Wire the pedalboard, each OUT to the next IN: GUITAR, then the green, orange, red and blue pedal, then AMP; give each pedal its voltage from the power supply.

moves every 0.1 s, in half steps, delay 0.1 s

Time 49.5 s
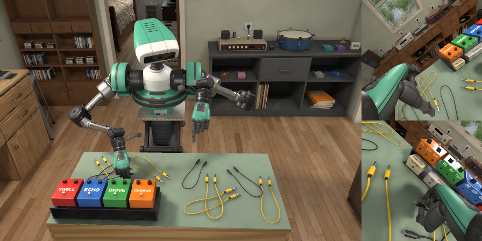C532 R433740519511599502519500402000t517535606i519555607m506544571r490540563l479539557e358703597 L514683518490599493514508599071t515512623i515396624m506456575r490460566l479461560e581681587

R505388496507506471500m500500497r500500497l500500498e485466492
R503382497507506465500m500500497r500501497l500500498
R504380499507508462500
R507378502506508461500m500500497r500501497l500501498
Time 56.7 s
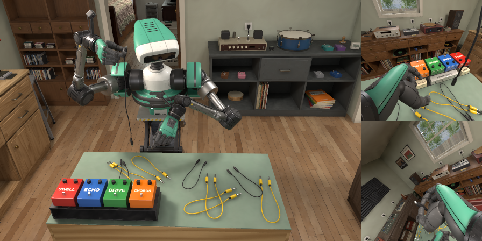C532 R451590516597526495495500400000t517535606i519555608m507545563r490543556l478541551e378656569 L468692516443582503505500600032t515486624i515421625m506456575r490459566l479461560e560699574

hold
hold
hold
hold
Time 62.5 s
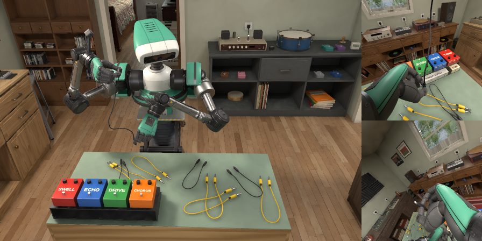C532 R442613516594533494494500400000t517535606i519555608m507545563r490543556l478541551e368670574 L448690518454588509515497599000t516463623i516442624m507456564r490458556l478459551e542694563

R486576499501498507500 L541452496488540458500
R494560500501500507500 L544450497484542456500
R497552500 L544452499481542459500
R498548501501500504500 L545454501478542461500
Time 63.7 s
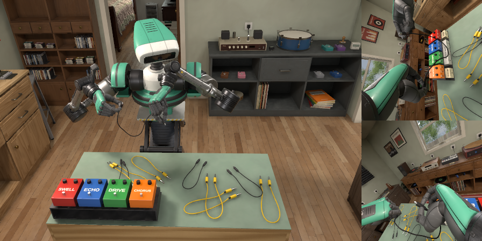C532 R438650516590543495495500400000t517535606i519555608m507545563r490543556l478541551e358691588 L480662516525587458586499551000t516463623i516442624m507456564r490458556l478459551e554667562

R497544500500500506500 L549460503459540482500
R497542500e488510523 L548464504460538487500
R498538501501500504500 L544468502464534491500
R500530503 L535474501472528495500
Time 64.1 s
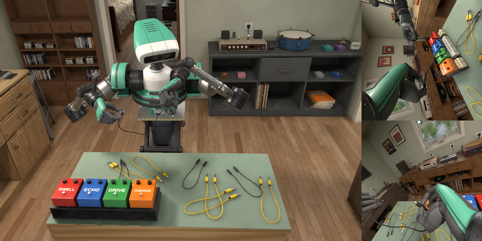C532 R437659516589546495495500400000t517535606i519555608m507545563r490543556l478541551e356694593 L490652516518568429597500524000t516463623i516442624m507456564r490458556l478459551e566669570

R500522500 L528482499479520497500
R499512498 L516490500487510498500
L504496499
hold
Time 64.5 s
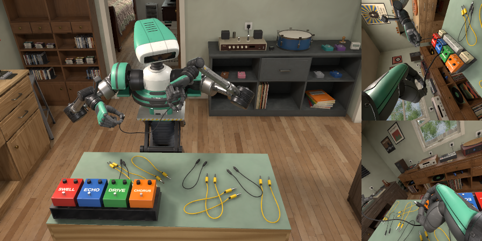C532 R438664516588547495495500400000t517535606i519555608m507545563r490543556l478541551e355696595 L494649516510557418599500512000t516463623i516442624m507456564r490458556l478459551e574672578

hold
hold
R484506503501506507500 L482516500501502502500
R467512504503514513500 L459534501501504502500
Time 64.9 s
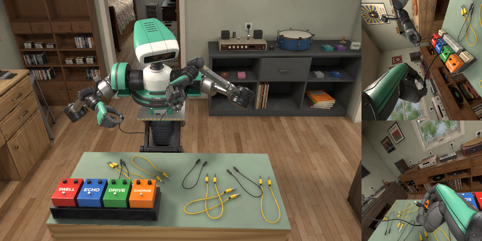C532 R437664516588547495494500400000t517535606i519555608m507545563r490543556l478541551e355696595 L494649516510557418599500512000t516463623i516442624m507456564r490458556l478459551e574672578

R451518505508522519500 L436552502502506499500
R441522505511528522500 L422560504500506500500
R433524507512532527500 L409570507500506500500
R428524508516536528500 L403574506500506500500
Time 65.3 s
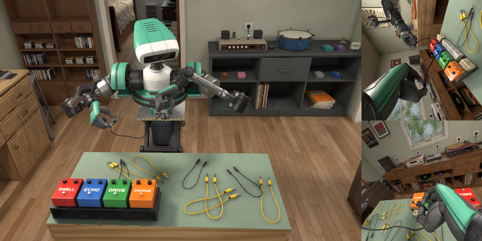C532 R426669517578560484477504403000t517535606i519555608m507545563r490543556l478541551e350691600 L480661516507558419600500508000t516463623i516442624m507456564r490458556l478459551e569676573

R426524508519536528500 L402578505501508502500
R426528508521536524500 L402578502501508502500
R427530507522536523500 L402578502501508502500
R426528505525536523500 L402576502500508500500
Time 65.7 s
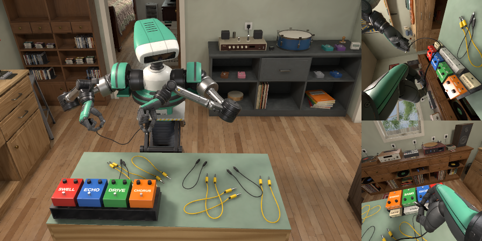C532 R407676518557578474447511416000t517535606i519555608m507545563r490543556l478541551e345684605 L456679517502559419600500502000t516463623i516442624m507456564r490458556l478459551e554685564

R426530505528534521500 L405576502500508500500
R426534505528534518500 L406576504500508500500e436530486
R424536504530536517500 L406578504501508502500e434530490
R423534502530536514500 L406578504501508502500
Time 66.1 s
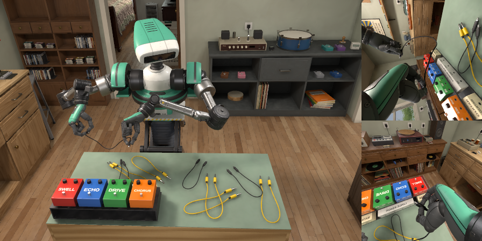C532 R393682519542588478428517432000t517535606i519555608m507545563r490543556l478541551e345682604 L438694517499559419600499498000t516463623i516442624m507456564r490458556l478459551e543690562

R426534500532536512500e506490482 L406582504501508502500
R428534498532534510500e504476483 L405582502500508500500
R425534498532534507500e502474487 L406582501500508500500
R425534498529534504500e504474486 L412582499500508500500
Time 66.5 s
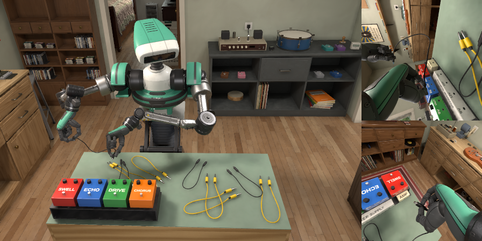C532 R374691519530595491411524461000t517535606i519555608m507545563r490543556l478541551e346677601 L415713518494560420600499492000t516463623i516442624m507456564r490458556l478459551e523699561

R438542489525528502500e505482485 L426592490501506502500
R455548481520520502500 L442600478501506502500
R474550472510512502500 L467592468
R490548469 L489576462
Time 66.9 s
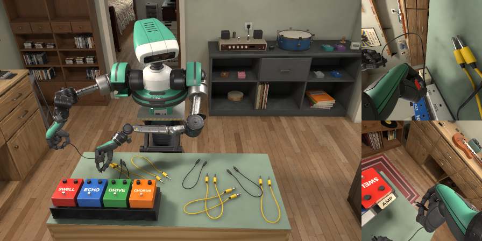C532 R364699517528596501406528479000t517535606i519555608m507545563r490543556l478541551e347675598 L402731515491561421599499488000t516463623i516442624m507456564r490458556l478459551e514703564

R499536474 L499550462
R501524483 L501526465
R502514493 L500506479
R502506499500500500500 Lt502490497m500499499r500499499
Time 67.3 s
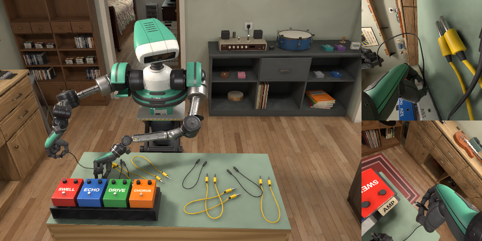C532 R363707512528596500406527480000t517535606i519555608m507545563r490543556l478541551e349678595 L401740507491561421599500488000t516463623i516442624m507456564r490458556l478459551e510705566

L502498499
hold
hold
L502500499
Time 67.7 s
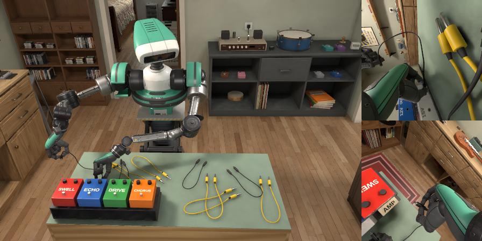C532 R363707512528596501406527480000t517535606i519555608m507545563r490543556l478541551e349678595 L401740507490561421599500488000t516463623i516442624m507455563r490457556l478459551e510705566

L502500499
L502500499
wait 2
L499498496494496500500t501486495i502515495
L496496493490494501500t501485494i502516494
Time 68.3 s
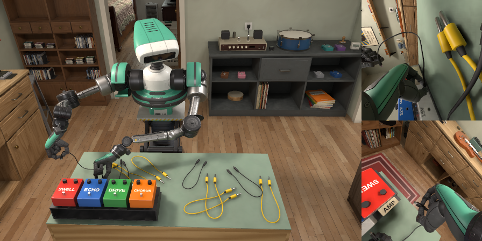C532 R363707512528596500406527480000t517535606i519555608m507545563r490543556l478541551e349678595 L401740506491559420599500489000t516463623i516443624m507455563r490457556l478459551e509705566

L496496493491496502500t502484494e496500501
L498498494i503516494e498490494
L498498491497500500500e496486493
L498498491e496486493
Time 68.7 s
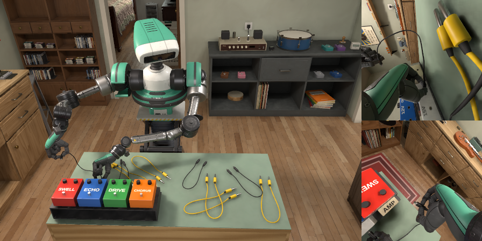C532 R363707512528596500406527480000t517535606i519555608m507545563r490543556l478541551e349678595 L401739505492556417600500491000t516463623i517443625m507455563r490457556l478459551e508704566

L499498493e498490494
Le499496498
hold
hold
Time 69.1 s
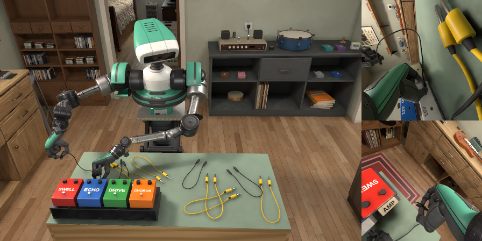C532 R363707512528596500406527480000t517535606i519555608m507545563r490543556l478541551e349678595 L400739504492556417600500491000t517463623i517443625m507455563r490457556l478459551e508703565

L502502493497502500500t501482493i503518492
L504502489496504501500t501481493
L505500485497502503500i502519491
L504500486500500506500i500520491
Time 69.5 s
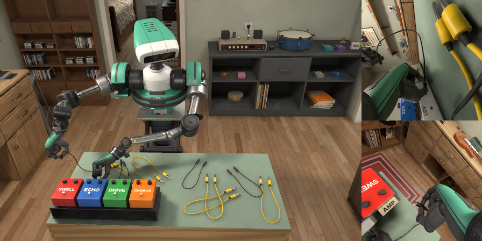C532 R363707512528596500406527480000t517535606i519555608m507545563r490543556l478541551e349678595 L401739503491554417599500489000t517463623i521443625m507455563r490457556l478459551e508703565

L503500485499500511500
L501502483500500516500
L504502483500500516500t502481492i503518492
L505502488500500513500
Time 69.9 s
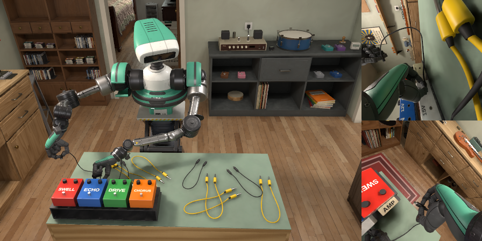C532 R363707512528596500406527480000t517535606i519555608m507545563r490543556l478541551e349678595 L401739502485553417599510489000t519462623i516445624m507455563r490457556l478459551e510706566

L504504489
L502508493500500503500t501487495
hold
Lt499503503i499492503m499502512r500503510l501502509
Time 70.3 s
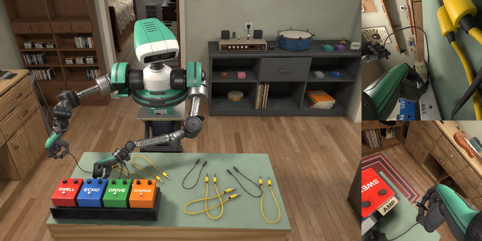C532 R363707512528596500406527480000t517535606i519555608m507545563r490543556l478541551e349678595 L401738501482552417598514488000t516457622i517448623m507455563r490457556l478459551e511707567

hold
L502508496502498499500t500511502i499492502m500500505r500501505l501501504
Lt501519501i499491500m500499502r500500502l500500502
Lt501521501m500500501r500500502
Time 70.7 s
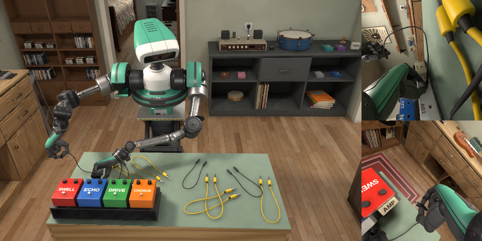C532 R363707512528596500406527480000t517535606i519555608m507545563r490543556l478541551e349678595 L401739501483553417598514489000t515461623i516440626m506456572r490460564l479461558e511708567

Lt499517501r500500502
Lt498512500
Lt497509500
Lt497501501i499502500
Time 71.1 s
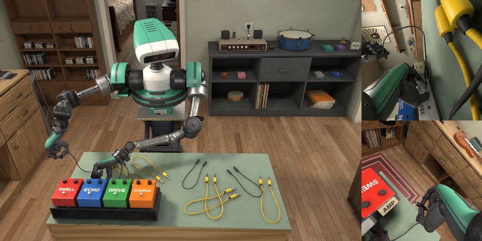C532 R363707512528596500406527480000t517535606i519555608m507545563r490543556l478541551e349678595 L401739501484553417598514489018t517478623i515434625m506456574r490460566l478461560e511708567

Ri502492495 L502500499t498490501i500504500
L503500500t498499501i500501500
L501500502t499491498i502509498m500500499r500500499l501500499
L500500503t499488497i502513497m500500498r500500498l501500498
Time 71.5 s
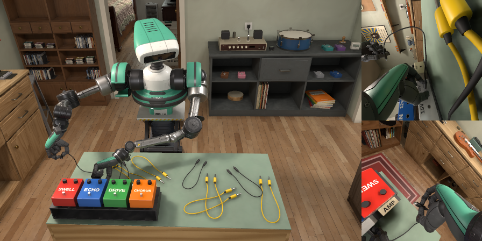C532 R363707512528596500406527480000t517535606i520555608m507545563r490543556l478541551e349678595 L401739501484553417599513489011t516473624i516438625m506457574r490460566l478461560e511708567

L500500506t500491498i501508498
Lt499501500i499497500m500500501r500499500l500501500
Lt499508502i498491501r500500502l500500501
L501500502i498490502m500500502
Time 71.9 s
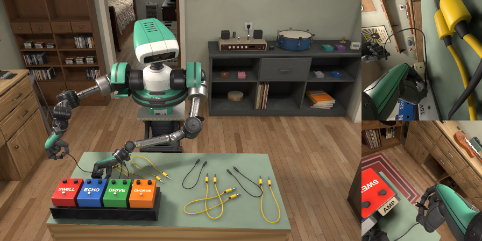C532 R363707512528596500406527480000t517535606i520555608m507545563r490543556l478541551e349678595 L401739502484553417599513489006t515469623i516439624m506456574r490460565l479461559e511708568

Li499494501l500500501
hold
Lt500501500
hold
L500498503
hold
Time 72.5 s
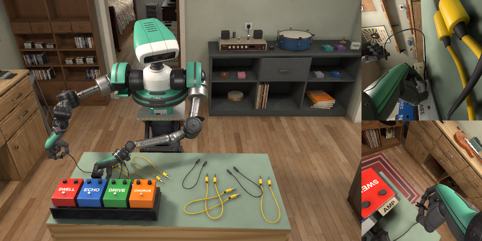C532 R363707512528596500406527480000t517535606i520554608m507545563r490543556l478541551e349678595 L401739502484553417598513489013t515473624i515434625m506456575r490460566l479461560e511708568

hold
hold
L498502501502498493500
L495502504504494483500
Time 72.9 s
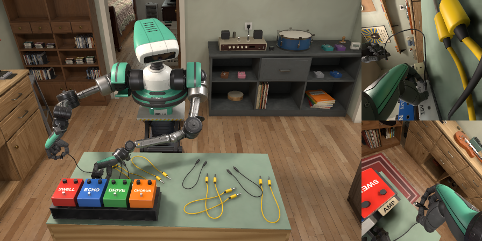C532 R363707512528596500406527480000t517535606i520554608m507545563r490543556l478541551e349678595 L401739502485554417599512490013t515473624i515434625m506456575r490460566l479461560e511708567

L493502504504494480500e474466485
L494502502504494483500e479466484
L498500501502496490500
L501500502502498496500
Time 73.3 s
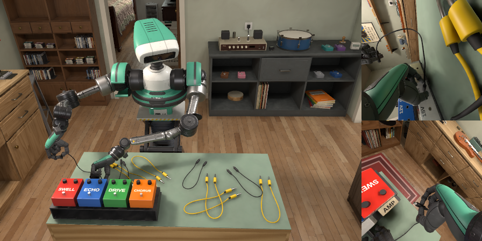C532 R363707512528596500406527480000t517535606i520554608m507545563r490543556l478541551e349678595 L400740503495557418600500494013t515473624i515434625m506456575r490460566l479461560e507702565

hold
L500498500t500497500i500502500
Lt500495500i500504500
Li500504500
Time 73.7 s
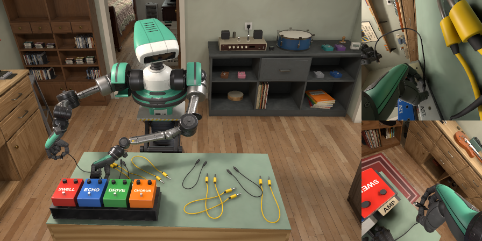C532 R363707512528596500406527480000t517535606i520554608m507545563r490543556l478541551e349678595 L400740502495557418600500494011t515471624i515435625m506456575r490460566l479461560e506702565

Lt500496500i500504500
Lt500496500i500504500
Lt500496500i501505500
Lt500496500i501505500
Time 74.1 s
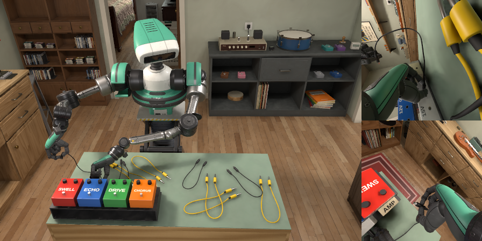C532 R363707512528596500406527480000t517535606i520554608m507545563r490543556l478541551e349678595 L400740502495557418600500494003t515466624i516440625m506457574r490460566l479461560e506702565

Lt500501500i501505500
Lt500498499i500502499
Lt501492497i501507497m500500498r500500498l500500498
Lt502486495i502511495m500500497r500500497l501500497
Lt502485495i502513495m500500497r500500497
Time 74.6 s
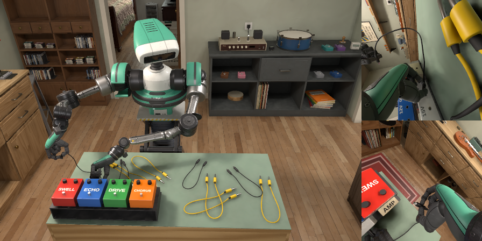C532 R363707512528596500406527480000t517535606i520554608m507545563r490543556l478541551e349678595 L400740502495557418600500494000t515465624i516443625m506456573r490460565l478461559e506702565

Rt502507497 Lm500500497r500500497l501499497
Lt501487496m500500497r500500497
Lm500500497r500500497l500500498
Lm500500497r500500497l500500498
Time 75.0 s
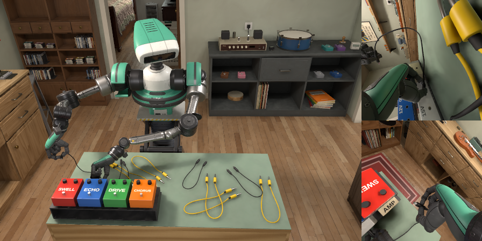C532 R363707512528596500406527480000t518535606i520554608m507545563r490543556l478541551e349678595 L400740502495557418600500494000t515464624i516443625m506456570r490460561l479460555e506702565

hold
Rt502508496i500491494 Lt502485495i502514495m500500497r500499497l500499498
Rt502509496i501490494 Lt502484494i503515494m500500497l500499498
Lt502488496i502512496m500500498
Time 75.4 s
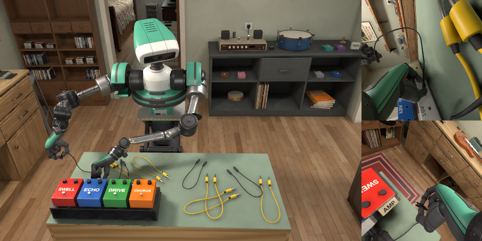C532 R363707512528596500406527480000t518535606i519554608m507545563r490543556l478541551e349678595 L400740502495557418600500494000t515464624i516443625m506456567r490460559l479460553e506702565

Lt501496499i501504499m500500501r500500501l500500501
Lt500501500i499500500m500500502
Lt500502500i500499500r500501501
Li500499500l500501501
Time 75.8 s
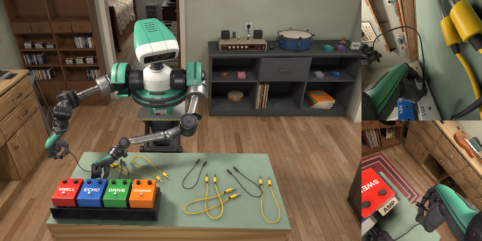C532 R363707512528596500406527480000t519535606i519554608m507545563r490543556l478541551e349678595 L400740503495557418600500494001t515466624i516442626m507456567r490460558l478460553e506702565

hold
Lt500501500i499499499
Lt500502500i499497499
hold
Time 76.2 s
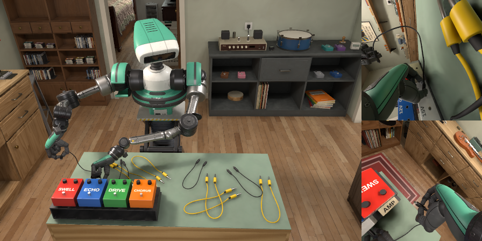C532 R363707512528596500406527480000t519535606i519554608m507545563r490543556l478541551e349678595 L400740503495557418600500494003t515467624i516441625m507456567r490460559l478460554e506702565

Lm500500502r500500502l501500501
Lt500504500i499496501m500501503l501500503
Lt500504501i499495501m500501505r500499504l501500504
Ll500500504
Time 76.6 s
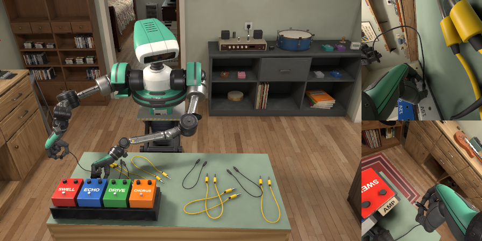C532 R363707512528596500406527480000t519535606i519554608m507545563r490543556l478541551e349678595 L400740503495557418600500494007t515469624i515438625m507456569r491460560l479461555e506702565

Lt500502500i500498500r499499503l500500502
Lm500500502r500500502l500500502
Lr500500502
L501496502r500500502
L501480510e506484492
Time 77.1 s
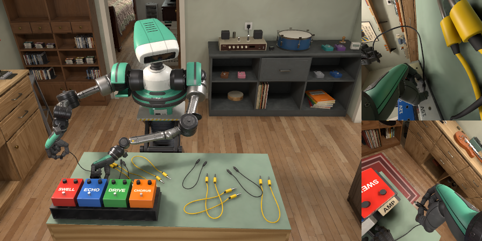C532 R363707512528596500406527480000t519535606i519554608m507545563r490543556l478541551e349678595 L400740503495557418600500494012t514473624i515434625m507457574r490460565l479461559e506702565

L501462517e511468482
R504500499500502503500 L510442521503500503500e523466481
R513504497500504506500 L521428516505500506500e537472482
R528510492499510511500 L547416494510500515500e563474481
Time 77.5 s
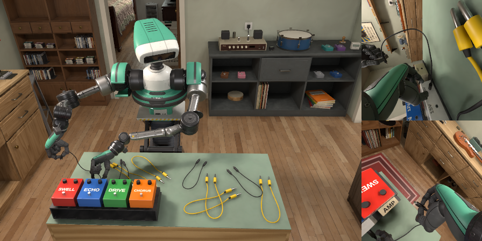C532 R364707511527596500405526481000t519535606i519554608m507545563r490543556l478541551e350678594 L401731506494558419600502494012t514473624i515434625m507457574r490460566l479461560e511696561

R541518489500516516500 L576412469514500525500e591474483
R549524487501518520500e529502463 L593410452517500533500e603484494
R551526486501518523500e530492461 L598412446517500535500
R548534485502520524500e536480453 L595420442516500534500
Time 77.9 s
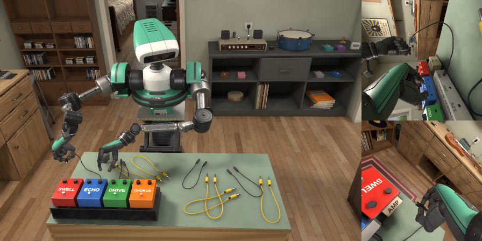C532 R372712509515599498401514492000t519535606i519554608m507545563r490543556l478541551e356679587 L417713500482564425598521495012t514473624i515434625m507457574r490460566l479461560e531692560

R544542484503520521500e541476452 L587432439513500534500
R530556477502514514500e537488460 L563468444508500525500
R514566470501506507500e534506469 L535504452504500515500
R503554466500502503500 L511524467
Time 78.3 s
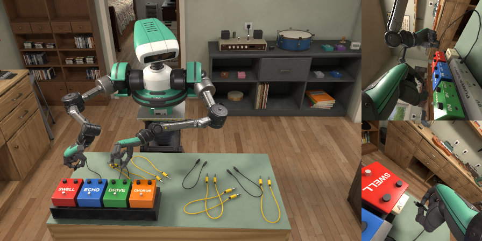C532 R379720505501600498400501503000t519535606i519554608m507545563r490543556l478541551e362676580 L431702490470564429592540497012t514473624i515434625m507457574r490460566l479461560e542687561

R497528469t500509496 L500520479
R499510483500500500500
L500502500
L501500502
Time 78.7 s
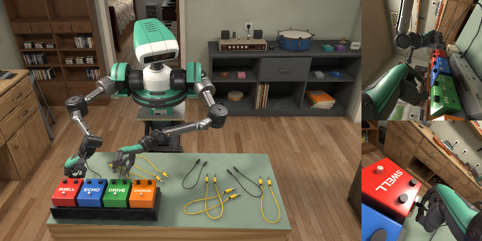C532 R379728499500600499400500505000t518535606i519554608m507545563r490543556l478541551e367678576 L433706485468564430591542497012t514473624i515434625m507457574r490460566l479461560e542687560

R500498500
hold
R499500498497500500500t500511495i502489492
R497500500493498501500i503488491
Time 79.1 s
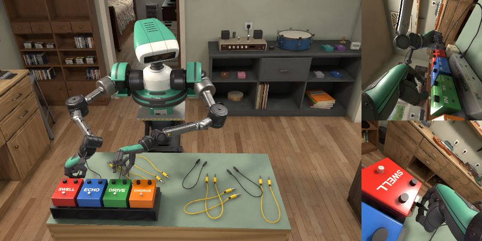C532 R379728499500600499400500505000t518535606i519554608m507545563r490543556l478541551e367678576 L433706485468564430591542497012t514473624i515434625m507457574r490460566l479461560e542687560

R497500500487496500500t501513494i502486491
R499500496487496500500
R499500493
R499500490497498500500
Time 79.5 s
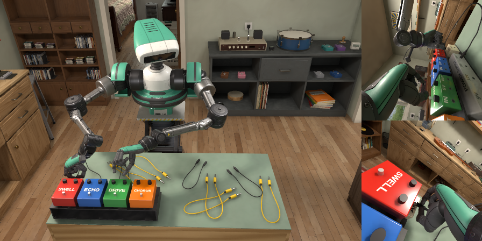C532 R378728498500600491400500502000t518535606i519554608m507545563r490543556l478541551e365678578 L433706485468564430591542497012t514473624i515434625m507457574r490460566l479461560e542687560

R499500490
R499498493
hold
hold
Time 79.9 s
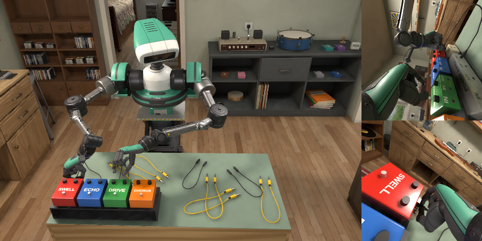C532 R378728497500600490400500502000t517535606i519554608m507545563r490543556l478541551e365678577 L433706485468564430591542497012t514473624i515434625m507457574r490460566l479461560e542687560

R502500499
hold
R502498496501502502500
R504498492503504500500
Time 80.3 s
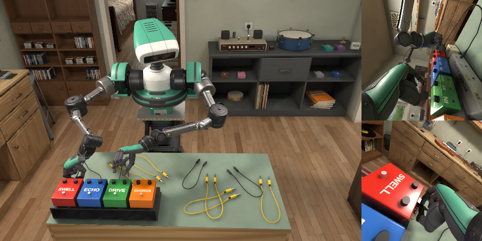C532 R378728497500600490400500502000t517535606i519554608m507545563r490543556l478541551e366678577 L433706485468564430591542497012t514473624i515434625m507457574r490460566l479461560e542687560

R504498486503504500500
R501498483
R501500486
hold
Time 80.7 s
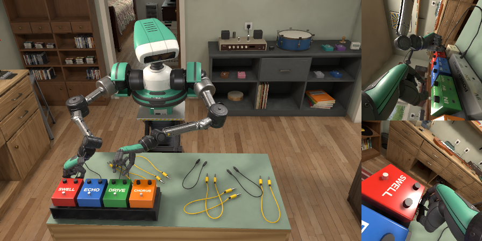C532 R378728495500600492400500504000t516535606i519554608m507545563r490543556l478541551e368678575 L433706485468564430591542497012t514473624i515434625m507457574r490460566l479461560e542687560

R502500493
hold
Rt503509496i502489493
R502500496t501503499i501496498
